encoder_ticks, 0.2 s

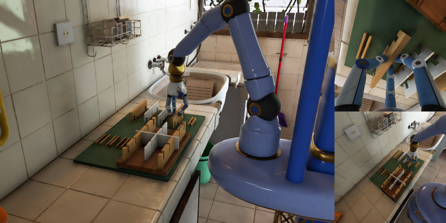R joints 28 19 4 114 -2 46 -23, 429 -169 60, 0 0 -100, 100 0 0, 19, tips 0 -16 148, 15 10 147, -15 9 147. Torso joints 523. Base. Camera 46 1035 592, 31 -87 -38, -94 -33 0
2364,2269,2090,3350,2027,2569,1787,19,0,-16,148,15,10,147,-15,9,147,523,0,0,2048

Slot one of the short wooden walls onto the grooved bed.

2364,2269,2090,3350,2027,2569,1787,1,0,-16,146,12,7,147,-9,5,146,523,0,0,2048
